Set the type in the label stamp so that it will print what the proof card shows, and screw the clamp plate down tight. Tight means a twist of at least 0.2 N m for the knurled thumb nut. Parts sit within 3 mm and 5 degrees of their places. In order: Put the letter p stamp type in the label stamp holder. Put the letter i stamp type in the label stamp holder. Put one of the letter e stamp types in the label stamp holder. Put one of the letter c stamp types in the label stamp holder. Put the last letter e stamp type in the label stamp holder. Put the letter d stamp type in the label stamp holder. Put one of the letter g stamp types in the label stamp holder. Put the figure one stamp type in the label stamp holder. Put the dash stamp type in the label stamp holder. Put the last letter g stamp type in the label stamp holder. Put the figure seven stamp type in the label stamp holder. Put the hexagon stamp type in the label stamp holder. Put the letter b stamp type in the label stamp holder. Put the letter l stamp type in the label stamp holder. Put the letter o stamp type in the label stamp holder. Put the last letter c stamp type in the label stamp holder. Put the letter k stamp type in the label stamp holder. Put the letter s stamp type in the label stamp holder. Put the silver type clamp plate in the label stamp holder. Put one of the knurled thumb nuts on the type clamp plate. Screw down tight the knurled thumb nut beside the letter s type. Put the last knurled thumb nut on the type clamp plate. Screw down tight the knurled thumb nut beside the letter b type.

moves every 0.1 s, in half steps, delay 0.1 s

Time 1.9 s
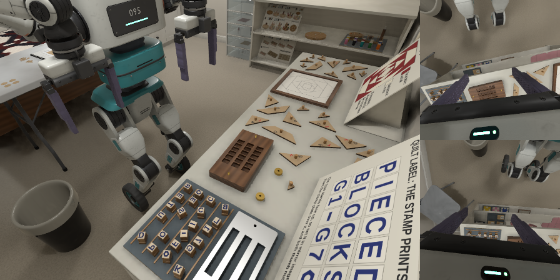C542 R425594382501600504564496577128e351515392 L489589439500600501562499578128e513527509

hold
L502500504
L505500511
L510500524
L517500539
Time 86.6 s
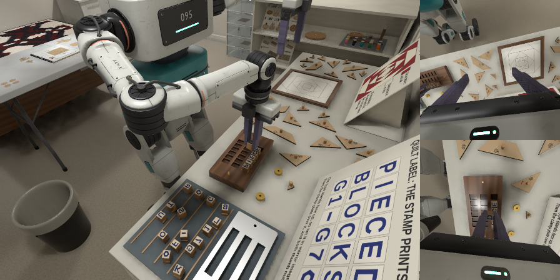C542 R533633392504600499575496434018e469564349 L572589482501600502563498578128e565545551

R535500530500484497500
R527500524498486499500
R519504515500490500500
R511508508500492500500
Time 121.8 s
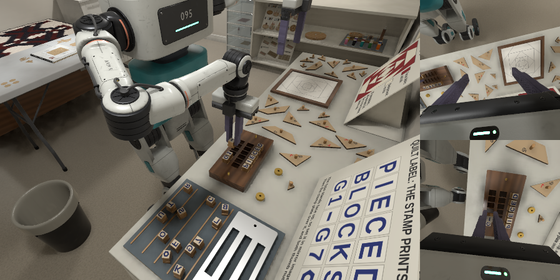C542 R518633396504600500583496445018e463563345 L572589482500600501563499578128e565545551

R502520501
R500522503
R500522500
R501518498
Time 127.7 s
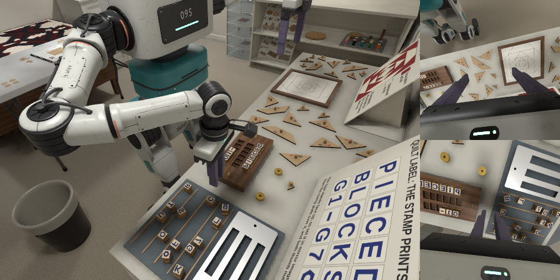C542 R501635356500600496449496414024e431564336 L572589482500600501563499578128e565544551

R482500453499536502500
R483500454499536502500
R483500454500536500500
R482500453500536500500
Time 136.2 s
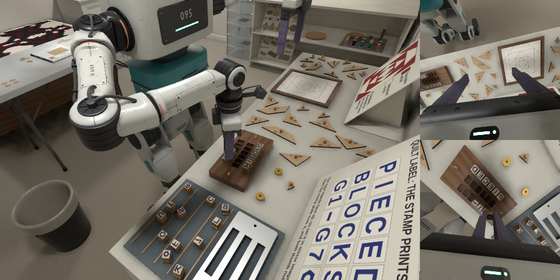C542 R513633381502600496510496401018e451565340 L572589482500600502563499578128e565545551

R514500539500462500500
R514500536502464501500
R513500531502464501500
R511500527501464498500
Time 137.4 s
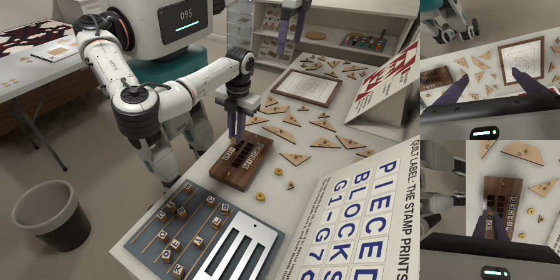C542 R520633399504600499579496439018e466564347 L572589482500600501563499578128e565545551

R502504501500494500500
R502508504500486500500
R500514503500490500500
R500518500
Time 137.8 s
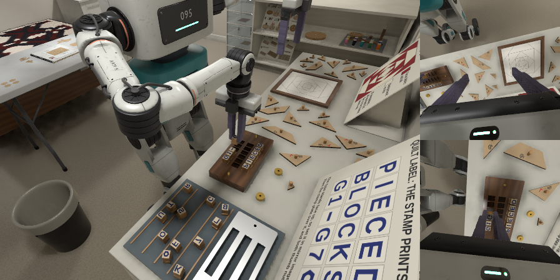C542 R521634400504600499583496444018e466564347 L572589482500600501563499578128e565545551

R500520500
R500520500
R500520500
R500518500
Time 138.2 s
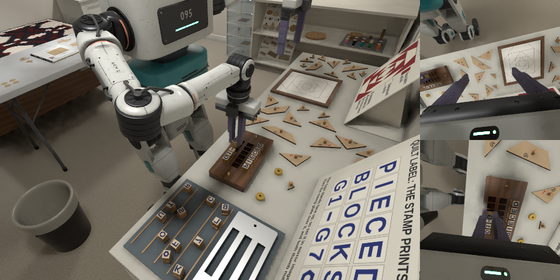C542 R521638400504600499583496445018e466567347 L572589482500600501563499578128e565545551

R500514500
R500510500
hold
hold
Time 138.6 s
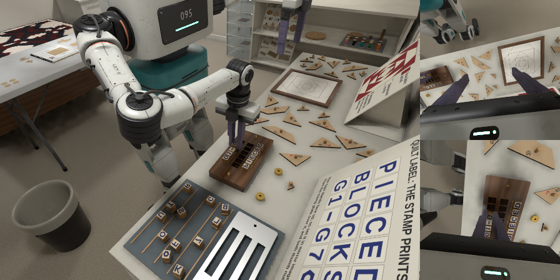C542 R521641400504600499583496445018e466568348 L572589482500600501563499578128e565545551

R500500500
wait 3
R500502497
R500506497
R500508500
hold
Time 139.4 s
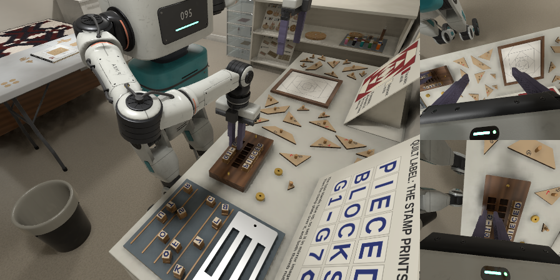C542 R521642400504600499583496445018e466568348 L572589482500600501563499578128e565545551

hold
hold
R498504499
R500506497
R500508497
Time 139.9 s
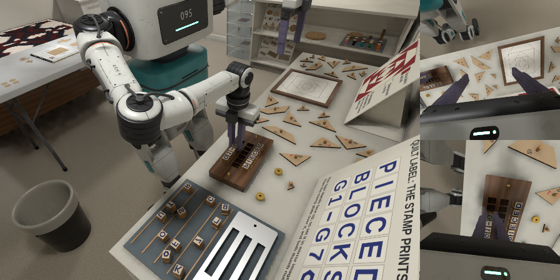C542 R521643400504600499583496445018e466569348 L572589482500600501563499578128e565545551

hold
R500504497
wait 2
R500502497500500500515
R500502497500500500506
hold
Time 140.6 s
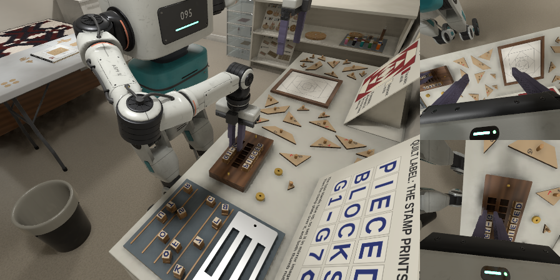C542 R521644400504600500583496445018e466569348 L572589482500600501563499578128e565545551

hold
R500500500
hold
hold
hold
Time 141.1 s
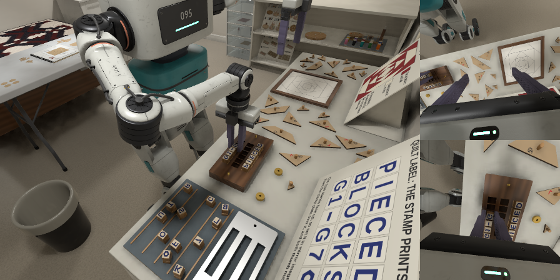C542 R521644399504600500583496445024e465569348 L572589482500600501563499578128e565545551

R500492500
R500482500
R500472500
R500468500
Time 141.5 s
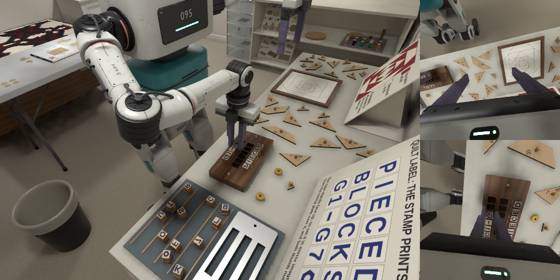C542 R521641399504600500583496445024e466568347 L572589482500600501563499578128e565545551

R499470494
R495478487
R491488474
R486496464
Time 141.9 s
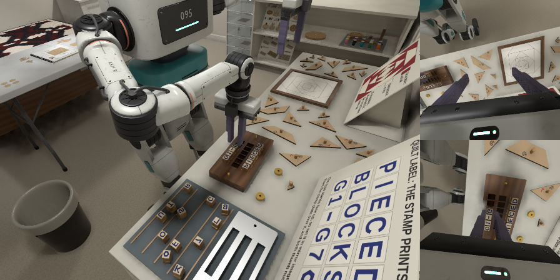C542 R520635397504600500583496445024e465565346 L572589482500600501563499578128e565545551

R482500453
R477500445
R476498437
R474498428500502500500
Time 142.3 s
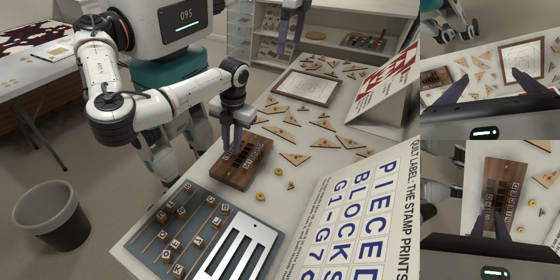C542 R515635386504600500583496445024e456564341 L572589482500600501563499578128e565545551

R475500421
R474500416e439484482
R473500413
R473500413
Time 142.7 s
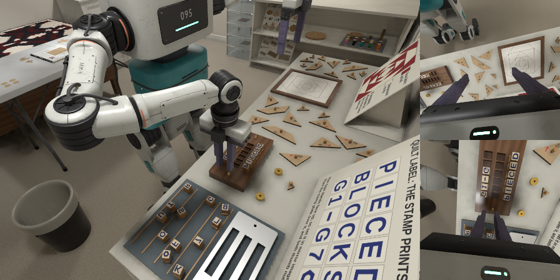C542 R510635368505600500583496444024e442562337 L572589482500600501563499578128e565545551

R469500412499502502500
R467502411
R470502413498502499500
R472500417
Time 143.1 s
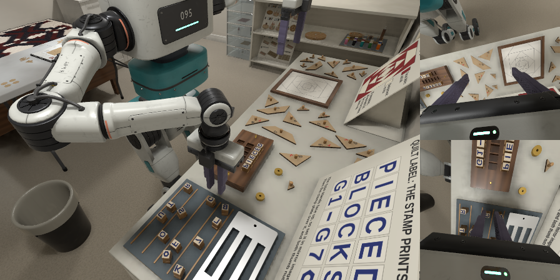C542 R503635348504600500582496443024e429560335 L572589482500600501563499578128e565545551

R472498422
R473500427
R477502432499502502500
R479502439
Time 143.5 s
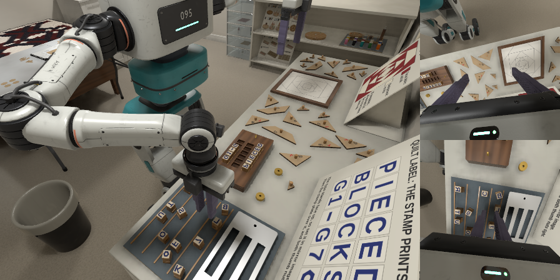C542 R497635331505600500582496443024e421559335 L572589482500600501563499578128e565545551

R482500449
R486500461
R491504471
R494510481
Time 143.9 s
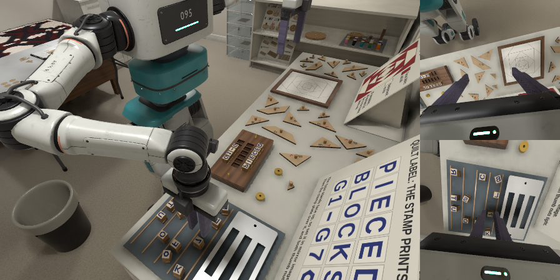C542 R493635321504600499582496442024e418558335 L572589482500600501563499578128e565545551

R499518492
R500524497
R502528501
R502530501
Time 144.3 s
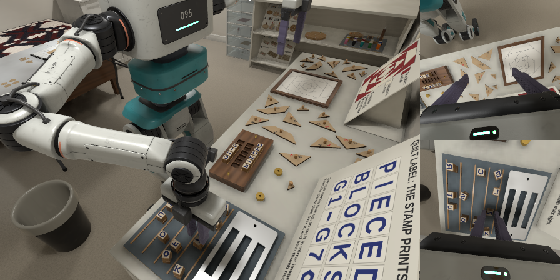C542 R492639319504600499582496442024e418560335 L572589482500600501563499578128e565545551

R500528500
R501524498
R502520501
R502514501
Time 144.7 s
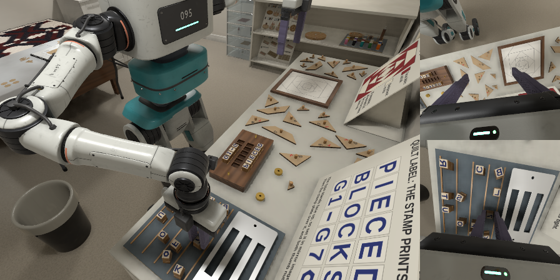C542 R493645319504600499582496442024e419562335 L572589482500600501563499578128e565545551

R500506500
R500502500
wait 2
R497500500
R496500499500500500486
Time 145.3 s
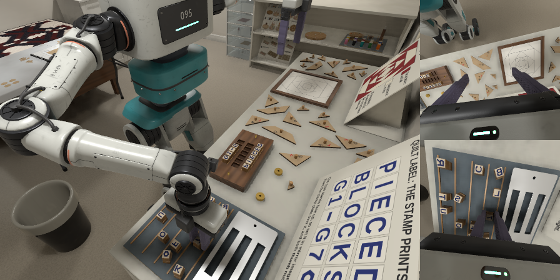C542 R493647319504600499582496442024e420563336 L572589482500600501563499578128e565545551

hold
hold
hold
hold
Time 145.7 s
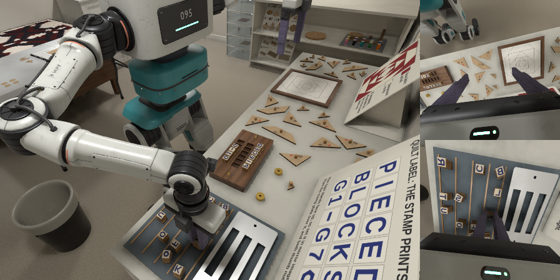C542 R492647319504600499582496442018e419562336 L572589482500600501563499578128e565545551

R500500500500500500492
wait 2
R500486500e498488499
R500472500
R500456500
R499446502
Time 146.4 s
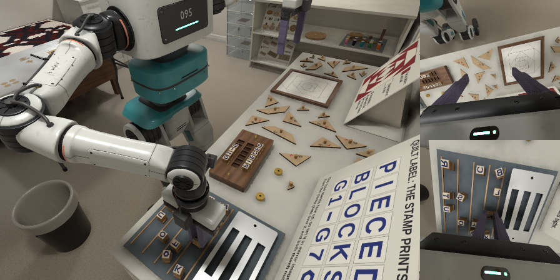C542 R492641319504600499582496442018e418560335 L572589482500600501563499578128e565544551

R500450507
R504466515
R511482527
R514494539
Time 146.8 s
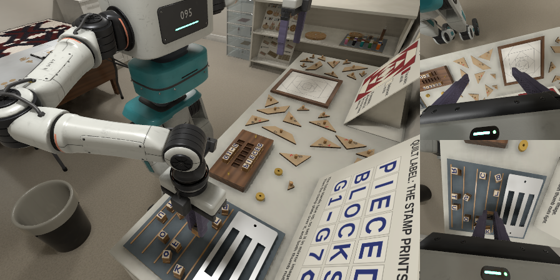C542 R493633322504600499582496442018e417557335 L572589482500600501563499578128e565544551

R521498551
R524500560
R525500569500498500500
R527502577
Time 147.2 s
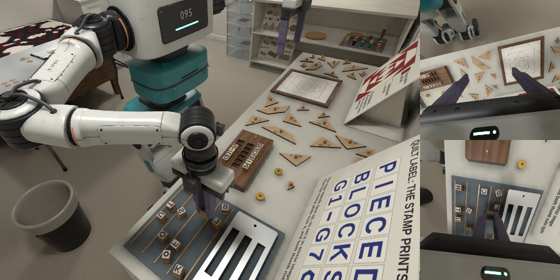C542 R497633334504600499582496442018e421558335 L572589482500600501563499578128e565544551

R529502584e537500499
R531500588503498500500
R532498591
R531500592
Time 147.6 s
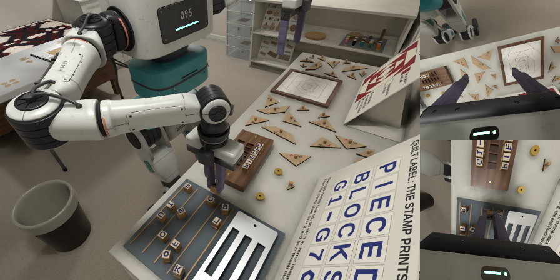C542 R504633353504600499582496444018e429559335 L572589482500600502563499578128e565544551

R533500592
R536502591500498500500
R535500590
R532498591
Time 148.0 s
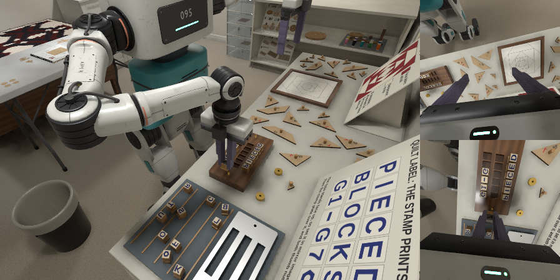C542 R512633373504600499583496444018e443561337 L572589482500600502563498578128e565544551

R531498585e569502524
R528498578501498498500
R527498570
R524500563
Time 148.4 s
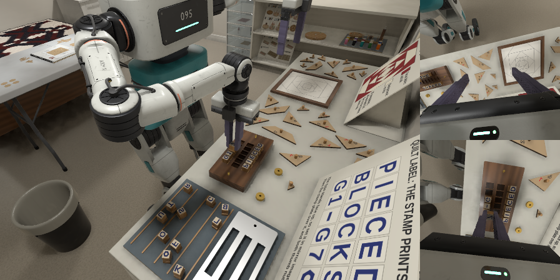C542 R519632392505600499583495445018e459562342 L572589482500600501563499578128e565545551

R521502554502498501500
R516502543
R511504530
R507508517
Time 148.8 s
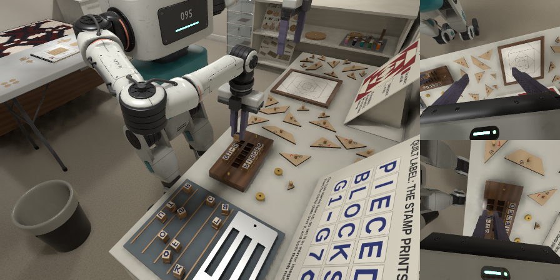C542 R523633403504600499584496446018e469563348 L572589482500600501563499578128e565545551

R504512508
R502518501
R500522500
R500522500
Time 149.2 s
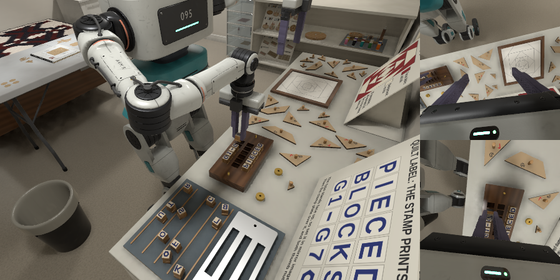C542 R524636404504600500584496446018e471565350 L572589482500600501563499578128e565545551

R500520500
R500518500
R500514500
R500510500
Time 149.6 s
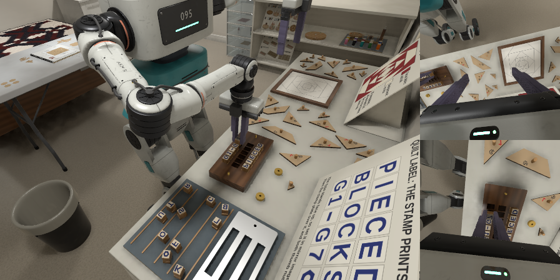C542 R524641404504600500584496446018e471567350 L572589482500600501563499578128e565545551

hold
hold
R500500500
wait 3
R498500499
R498504499
R500506500
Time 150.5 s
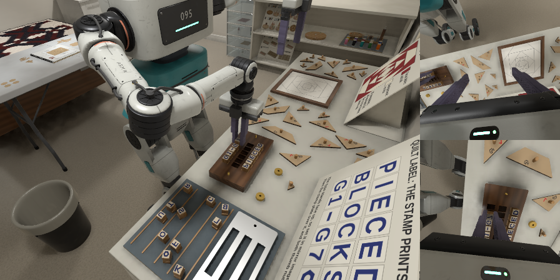C542 R523641404504600500584496446018e470568350 L572589482500600501563499578128e565545551

hold
R500502500
hold
hold
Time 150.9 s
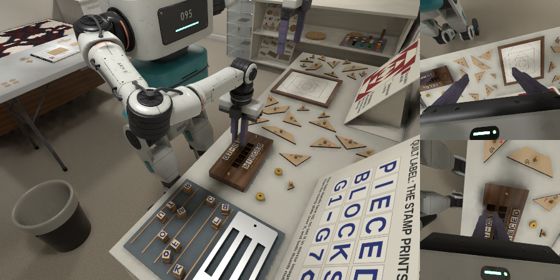C542 R523642404504600500584496446018e470568350 L572589482500600501563499578128e565545551

R500502500
R500504500
R500506500
R500506500
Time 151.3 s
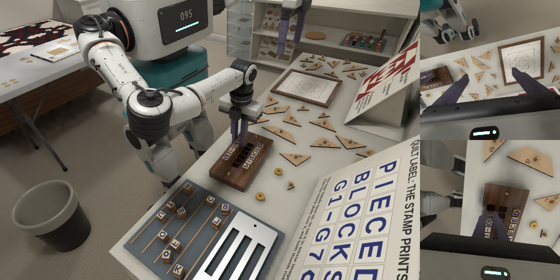C542 R523643404504600500584496446018e470569350 L572589482500600501563499578128e565545551

R500504500
hold
hold
R500500500498500499515
R500500500498500499506
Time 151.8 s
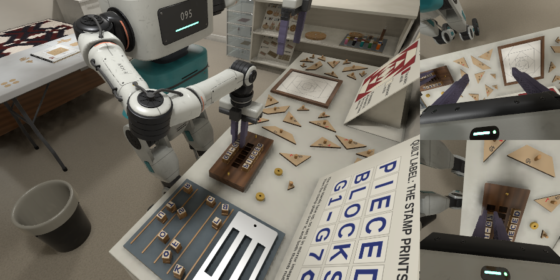C542 R523644404504600500584496446018e470569351 L572589482500600501563499578128e565545551

R500500500500500500500
hold
hold
hold
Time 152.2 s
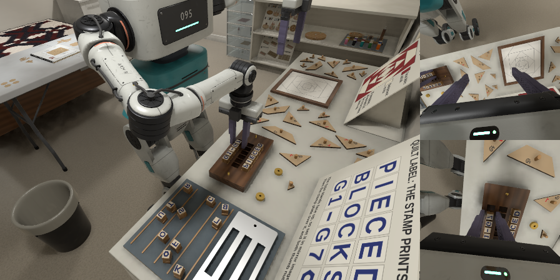C542 R523644404505600499584496446028e470569351 L572589482500600501563499578128e565545551

hold
hold
R500492500
R500482500
R501470498
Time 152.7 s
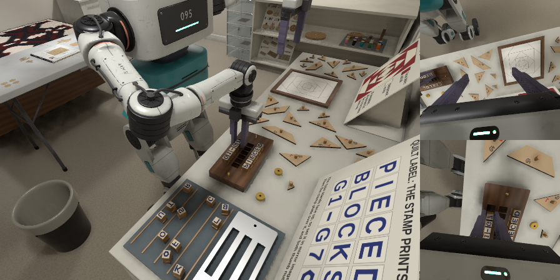C542 R523643404505600499584496446024e470569351 L572589482500600501563499578128e565545551

R502464497500502500500
R500470497500508500500
R500478497500516500500
R498488496500526500500
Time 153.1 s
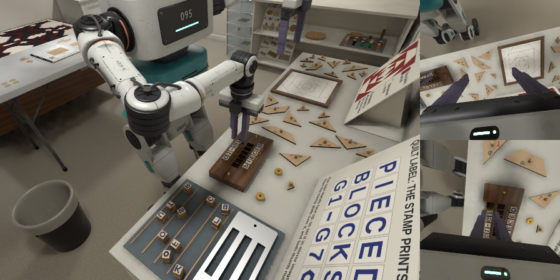C542 R523636404505600499582496443024e470565350 L572589482500600501563499578128e565545551

R495498494500534500500
R493502493500538500500
R492500490500538500500
R491500484500538500500
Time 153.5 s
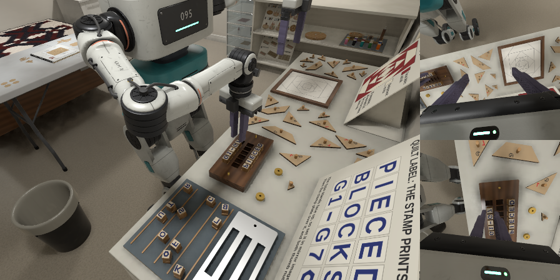C542 R522635402505600498566496425024e469566349 L572589482500600501563499578128e565545551

R491500481500536500500
R490500483500536500500
R488500479500538500500
R487500476502538501500
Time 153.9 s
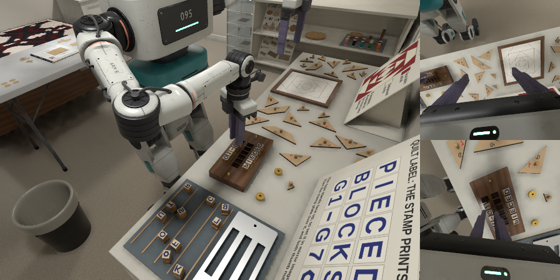C542 R520635398504600497542496409024e465566347 L572589482500600501563499578128e565545551

R486500475502536501500
R484500474499536502500
R483500471499536502500
R483500471500538500500
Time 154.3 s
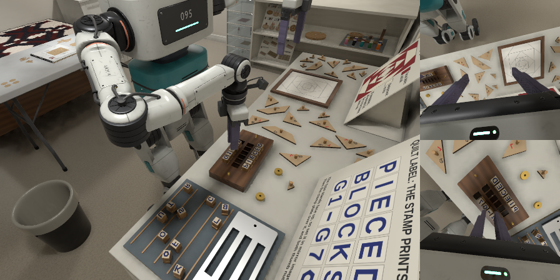C542 R516635392502600496514496401024e460567344 L572589482500600501563499578128e565545551

R482498470500538500500
R481500467500536500500
R481502467500536500500
R481502465500536500500
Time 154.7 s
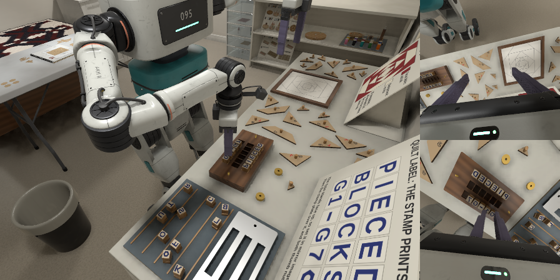C542 R511635384501600496481496402024e450567340 L572589482500600501563499578128e565545551

R479500463499538502500
R479500463499538502500e466490489
R479500463500536500500
R479500463500536500500
